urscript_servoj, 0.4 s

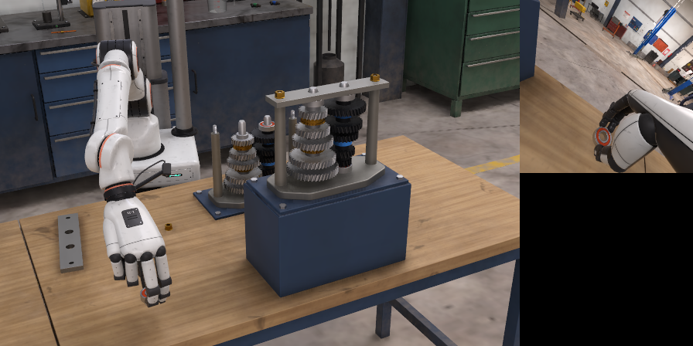R joints 2 50 57 6 45 -41, 885 34 867, 0 0 -100, 96 28 0, 37, tips 21 36 176, 34 94 178, 8 94 178, -14 60 80, -31 59 72. Torso joints 425. Base. Camera 2081 89 1676, -90 13 -43, 16 99 -2
servoj([0.0355, 0.8778, 0.9878, 0.1089, 0.7866, -0.7132])
rq_move(186)
set_thumb([0.021, 0.036, 0.176])
set_index([0.034, 0.094, 0.178])
set_middle([0.008, 0.094, 0.178])
set_ring([-0.014, 0.060, 0.080])
set_little([-0.031, 0.059, 0.072])
set_torso([0.425])
set_base([0.000, 0.000, 0.0000])

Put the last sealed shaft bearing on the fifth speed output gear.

servoj([0.0471, 0.6256, 1.2674, 0.1330, 0.7655, -0.7363])
rq_move(215)
set_thumb([0.023, 0.063, 0.169])
set_index([0.032, 0.080, 0.174])
set_middle([0.008, 0.082, 0.173])
set_ring([-0.014, 0.062, 0.079])
